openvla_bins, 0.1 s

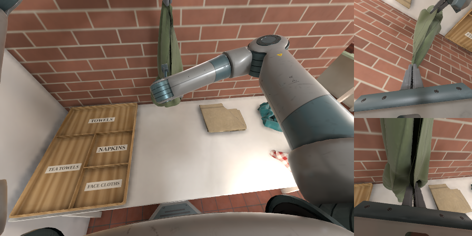R -18 -153 690, 12 -24 96, 99 12 -10, 4. L -33 -415 447, -8 -10 99, -77 64 0, 3. Base. Head -7 51. Camera 1571, 0 -63 -78

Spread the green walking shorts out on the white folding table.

128 128 128 128 128 128 13 128 128 128 128 128 128 6 128 128 128 128 128
